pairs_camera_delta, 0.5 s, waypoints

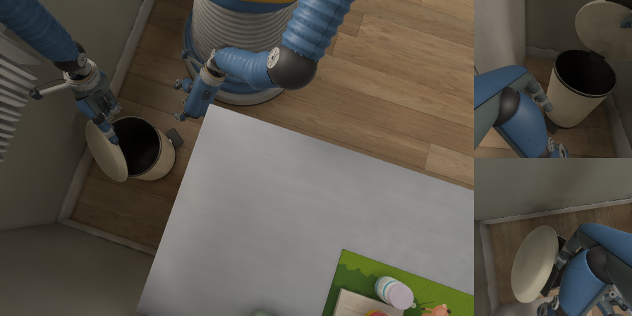R -416 -89 1089, 31 77 56, -41 -42 81, 55, tips 26 19 198, 27 130 200, 11 70 119, -18 65 106. L -236 -229 1322, -59 -14 79, 5 -99 -15, 55, tips 26 -19 198, 26 -130 200, 11 -70 120, -19 -65 107. Camera 1659, 1 -12 -99

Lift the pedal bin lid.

R: position x=+46 y=-26 z=+45 rotation rx=-0.3 ry=+1.2 rz=-1.2 thumb thumb_x=+0 thumb_y=+0 thumb_z=+0 index index_x=+0 index_y=+0 index_z=-1 middle middle_x=+0 middle_y=+0 middle_z=-1 ring ring_x=+0 ring_y=+0 ring_z=-1 | L: position x=+0 y=+0 z=+0 grip=+1 thumb thumb_x=+0 thumb_y=+1 thumb_z=+0 index index_x=+0 index_y=+0 index_z=+0 middle middle_x=+0 middle_y=+0 middle_z=+0 ring ring_x=+0 ring_y=+0 ring_z=+0
